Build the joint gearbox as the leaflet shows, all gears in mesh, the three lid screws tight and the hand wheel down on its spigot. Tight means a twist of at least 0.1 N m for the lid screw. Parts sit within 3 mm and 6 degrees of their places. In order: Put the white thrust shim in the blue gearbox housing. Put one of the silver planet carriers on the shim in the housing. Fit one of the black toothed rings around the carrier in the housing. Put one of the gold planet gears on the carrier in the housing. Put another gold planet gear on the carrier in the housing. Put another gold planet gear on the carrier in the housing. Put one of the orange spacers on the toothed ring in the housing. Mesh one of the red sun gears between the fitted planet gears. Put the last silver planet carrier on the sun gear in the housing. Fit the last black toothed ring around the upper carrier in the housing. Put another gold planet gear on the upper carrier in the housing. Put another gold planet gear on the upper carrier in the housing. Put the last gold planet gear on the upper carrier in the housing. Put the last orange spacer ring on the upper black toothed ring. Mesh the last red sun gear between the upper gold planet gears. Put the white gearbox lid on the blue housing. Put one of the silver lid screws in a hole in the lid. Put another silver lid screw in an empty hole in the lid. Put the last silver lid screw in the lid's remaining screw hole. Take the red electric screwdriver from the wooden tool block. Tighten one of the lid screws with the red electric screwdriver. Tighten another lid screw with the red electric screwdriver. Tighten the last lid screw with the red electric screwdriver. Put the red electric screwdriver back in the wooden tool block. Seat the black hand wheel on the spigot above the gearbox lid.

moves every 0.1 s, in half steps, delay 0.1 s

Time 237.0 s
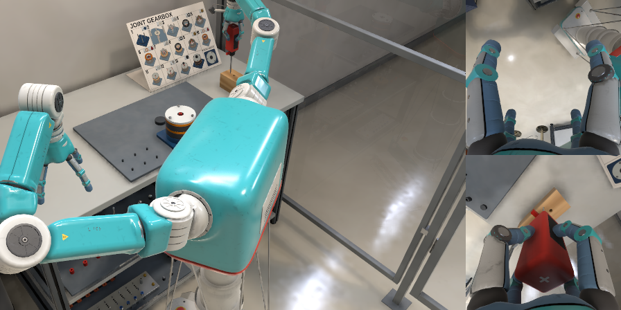C540 R513712686501600500571499570035t500477623i525500622m500525623r476500622e547675624 L415691446500600500533500594126t500573623i573500623m500427623r427500623e418671382

R444478412i460500471m501458470r538500472
R448478409e531474477
R450478410e520486485
R448476413
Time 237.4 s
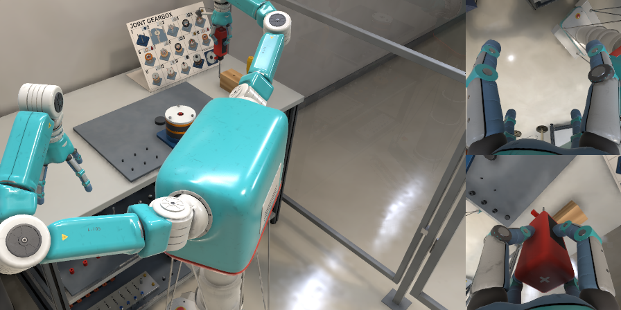C540 R501708667501600500571499570035t500477623i525500622m500525623r476500622e553669619 L415691446500600500533500594126t500573623i573500623m500427623r427500623e418671382

R448474413
R448472413
R451476412
R453476413
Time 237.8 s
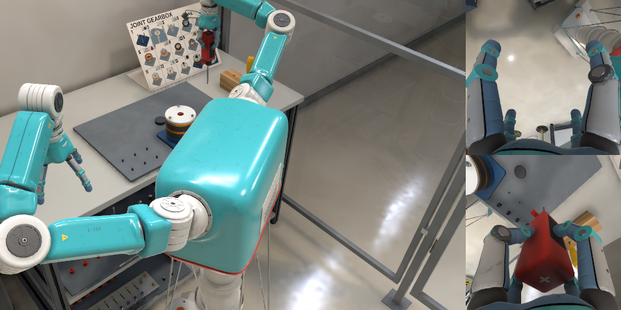C540 R490703648501600500571499570035t500477623i525500622m500525623r476500622e553669619 L415691446500600500533500594126t500573623i573500623m500427623r427500623e418671382

R453476413497500501500
R449474412
R449474412
R452476415e433526526
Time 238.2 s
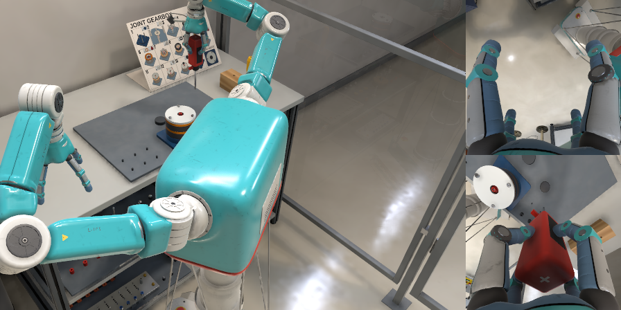C540 R479699629500600499571500570035t500477623i525500622m500525623r476500622e543675625 L415691446500600500533500594126t500573623i573500623m500427623r427500623e418671382

R453478418e438506515
R463488429e450498507
R474506448m501458469e470498503
R486516473m501458469e488504503
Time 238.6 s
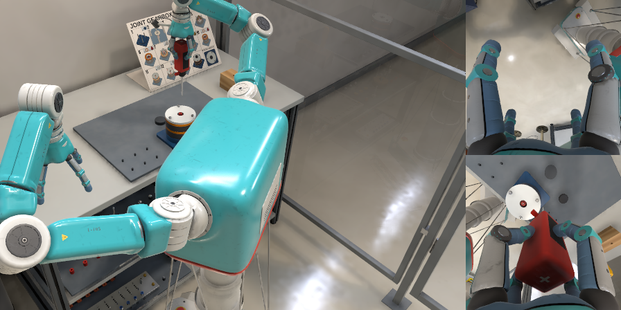C540 R469697612500600500571500570035t500477623i525500622m500525623r476500622e532676627 L415691446500600500533500594126t500573623i573500623m500427623r427500623e418671382

R495516491m501458469
R499512497m501458469
R501506498m501458469
R503500499i459500470m501458469
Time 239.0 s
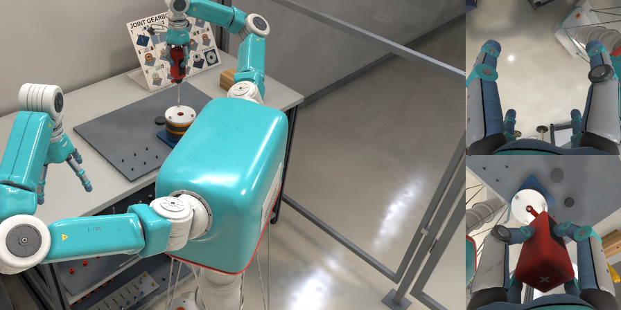C540 R467701610500600499571500570035t500477623i525500622m500525623r476500622e532677627 L415691446500600500533500594126t500573623i573500623m500427623r427500623e418671382

Rm501458469
Rm502458470
Rm502458470
Rm502458469
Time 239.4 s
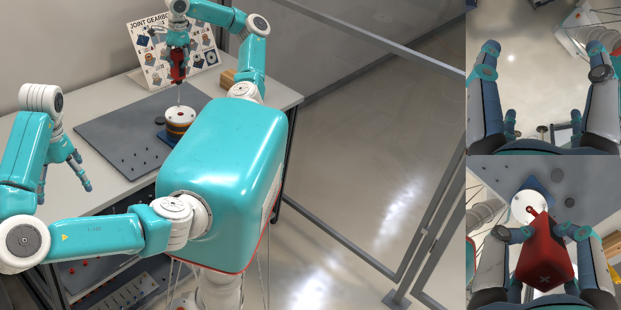C540 R468702610500600499571500570035t500477623i525500622m500525623r476500622e532677627 L415691446500600500533500594126t500573623i573500623m500427623r427500623e418671382

R502498501m502458469
R501500503m502458470
R502502501499500502500m502458470
R503502499m502458470
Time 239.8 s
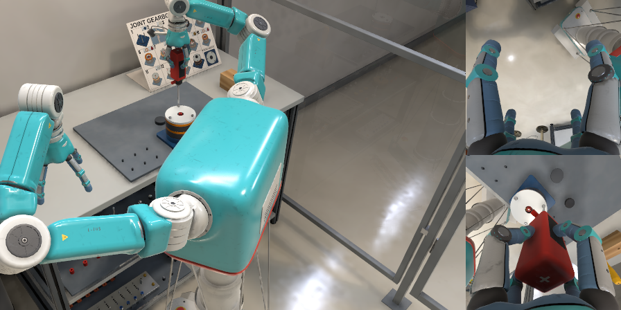C540 R468703611500600499571501570035t500477623i525500622m500525623r476500622e533677627 L415691446500600500533500594126t500573623i573500623m500427623r427500623e418671382

R503502499m502458470
R501500498m502458470
R501498498m502458470
Rm502458470
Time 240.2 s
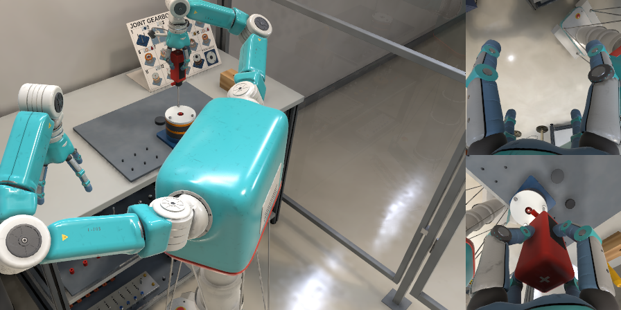C540 R468704610499600499571501570035t500477623i525500622m500525623r476500622e533677627 L415691446500600500533500594126t500573623i573500623m500427623r427500623e418671382

Rm502458470
Rm502458470
Rm502458470
R503486499m502458470
R501470498m502458470
R501470498m502458470
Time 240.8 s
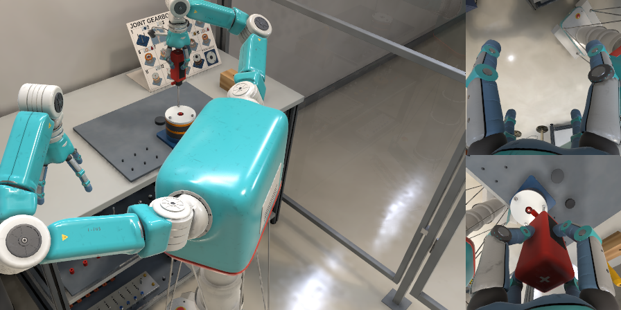C540 R468701610499600499571501570035t500477623i525500622m500525623r476500622e532677627 L415691446500600500533500594126t500573623i573500623m500427623r427500623e418671382

R501490498m502458470
R503504499m502458470
R504506502m502458470
R502500501m502458470
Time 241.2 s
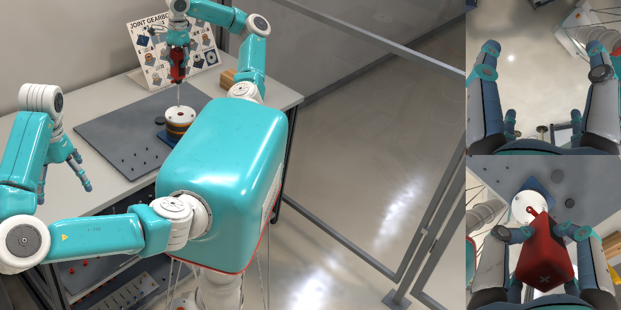C540 R468702610500600499571501570035t500477623i525500622m500525623r476500622e533677627 L415691446500600500533500594126t500573623i573500623m500427623r427500623e418671382

R501496498m502458470
Rm502458470r538501472
Ri459501470m502458470r538501472
Ri459501470m502458470r538501472
R500496500i459501470m503458470r538501472
R500500500i459501470m503458470r538501472
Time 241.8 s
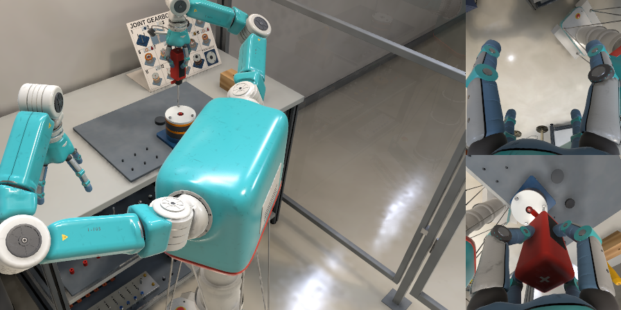C540 R468702610500600499571501570035t500477623i525500622m500525623r476500622e533677627 L415691446500600500533500594126t500573623i573500623m500427623r427500623e418671382

R500502500i459501470m503458470r538501472
R502502501503500499500i459501470m503458470r538501472
R503500499i459501470m503458470r538501472
R501500498500500500500i459501470m503458470r538501472
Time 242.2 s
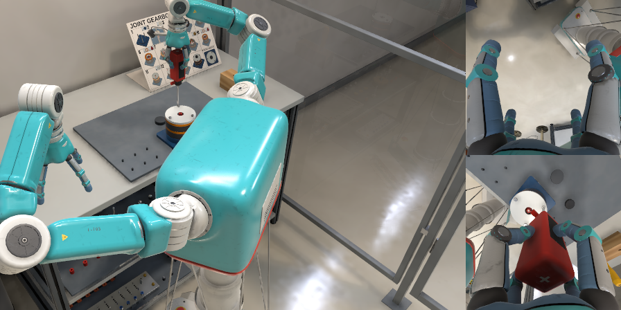C540 R467704611500600500571500570035t500477622i525500622m500525623r477500622e533677627 L415691446500600500533500594126t500573623i573500623m500427623r427500623e418671382

Ri459501470m503458470r538501472
Ri459501470m503458470r538501472
Rm503458469r538501472
Rm503458469r538501472
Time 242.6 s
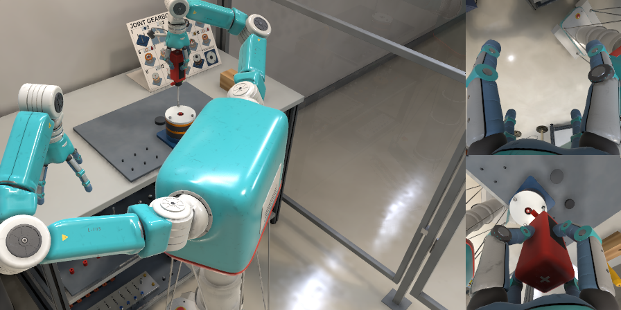C540 R467704611500600499571501570035t500477622i525500622m500525623r477500622e533677627 L415691446500600500533500594126t500573623i573500623m500427623r427500623e418671382

Rm503458469r538501472
Rm503458469r538501472
Ri459501469m503458469r538501472
Ri459501469m503458469r538501472
R503498499i459501469m503458469r538501472
R503502499i459501469m503458469r538501472
Rm503458470
R500504500m503458470r538501473
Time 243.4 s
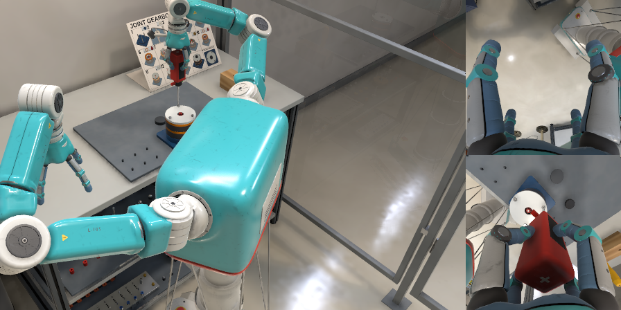C540 R467704610500600499571501570035t500477622i525500622m500525623r477500622e533677627 L415691446500600500533500594126t500573623i573500623m500427623r427500623e418671382

Rm503458470r538501473
Rm503458470r538501473
Rm503458470r538501473
R502504501i459501469m503458470r538501473
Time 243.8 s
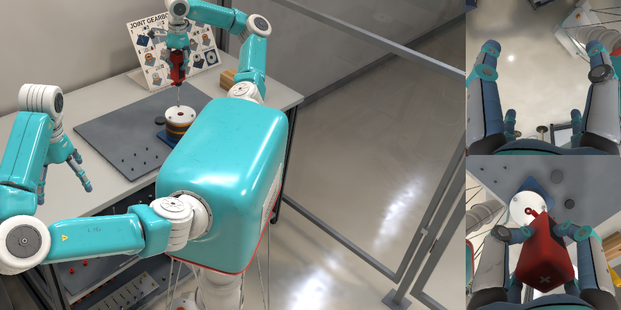C540 R467704610500600499571501570035t500477622i525500622m500525623r477500622e533677627 L415691446500600500533500594126t500573623i573500623m500427623r427500623e418671382

Ri459501469m503458470r538501473
R500506500i459501469m503458470r538501473
Ri459501469m503458470r538501473
Ri459501469m503458470r538501473
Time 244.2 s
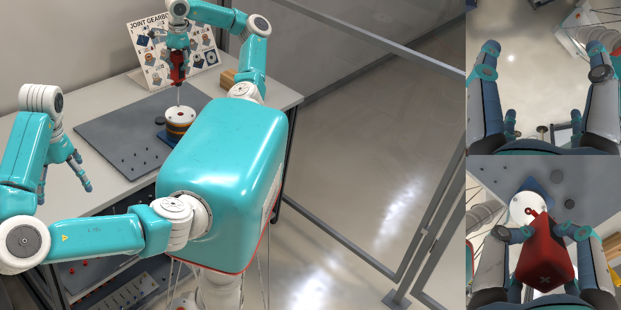C540 R467704610500600499571501570035t500477622i525500622m500525623r477500622e533677627 L415691446500600500533500594126t500573623i573500623m500427623r427500623e418671382

R502504501i459501469m503458470r538501473
Ri459501469m503458470r538501473
R500504500500502500500i459501469m503458470r538501473
R500504500i459501469m503458470r538501473
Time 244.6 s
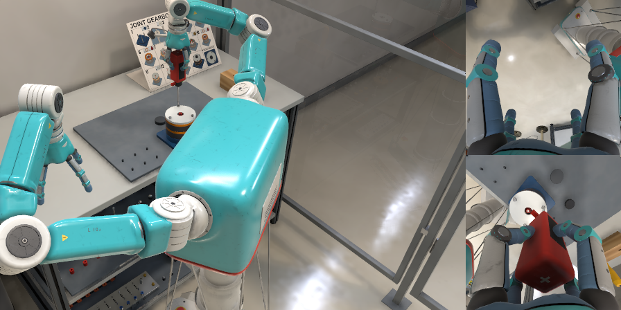C540 R467704610500600500572501570035t500477622i525500622m500525623r477500622e533677627 L415691446500600500533500594126t500573623i573500623m500427623r427500623e418671382

Ri459501469m503458470r538501473
R502506501i459501469m503458470r538501473
Ri459501469m503458470r538501473
Ri459501469m503458470r538501473
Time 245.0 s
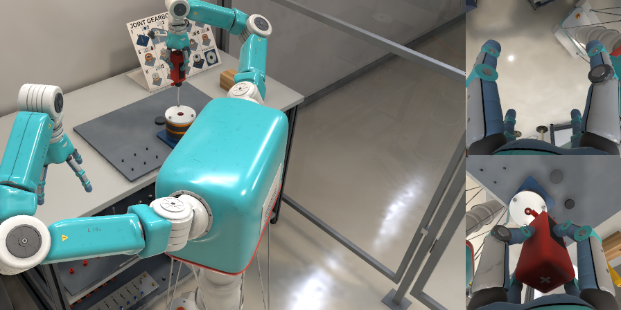C540 R467704610499600500572501569035t500477622i525500622m500525623r477500622e533677627 L415691446500600500533500594126t500573623i573500623m500427623r427500623e418671382

R500504500i459501469m503458470r538501473
Rt501529482i459501468m503458469r538501473
Rt501529482i458501468m503458469r538501473
R500506500i459501469m503458469r537501473
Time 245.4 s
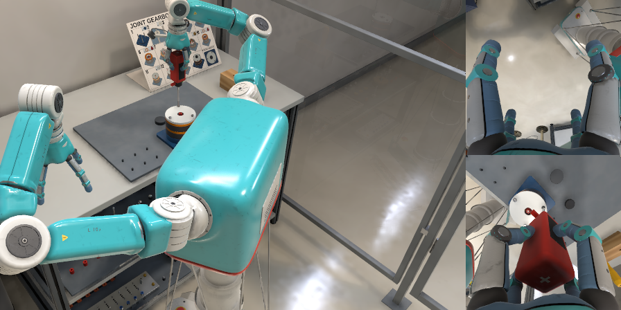C540 R467705610499600500572501569035t500477622i525500622m500525623r477500622e533677627 L415691446500600500533500594126t500573623i573500623m500427623r427500623e418671382

Ri459501469m503458469r537501473
Ri459501469m503458469r537501473
Ri459501469m503458469r537501473
Rt501529482i459501469m503458469r537501473
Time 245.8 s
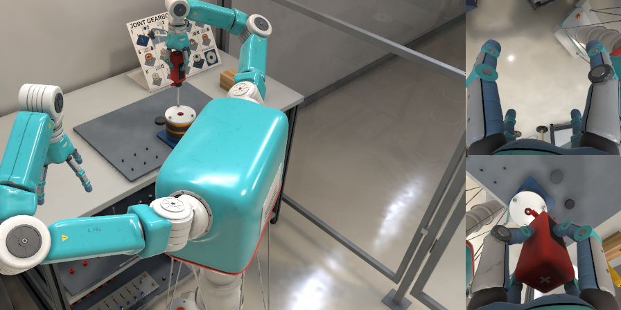C540 R467705610499600500572501569035t500477622i525500622m500525623r477500622e533677627 L415691446500600500533500594126t500573623i573500623m500427623r427500623e418671382

Rt501529482i459501469m503458469r537501473
Rt501529482i459501469m503458469r537501473
Rt501529482i459501469m503458470r537501474
Rt501529482i459501469m503458470r537501474
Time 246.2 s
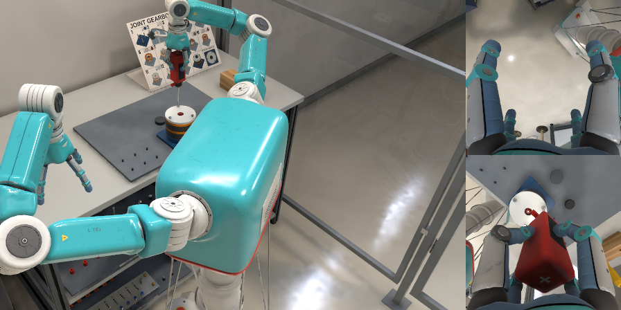C540 R467705610499600500572501569035t500477622i525500622m500525623r477500622e533677627 L415691446500600500533500594126t500573623i573500623m500427623r427500623e418671382

R502506501498502499500t501529482i459501469m503458470r537501474
Rt501529482i459501469m504458470r537501474
Rt501529482i459501469m504458469r537501474
Rt501529482i459501469m504458469r537501474
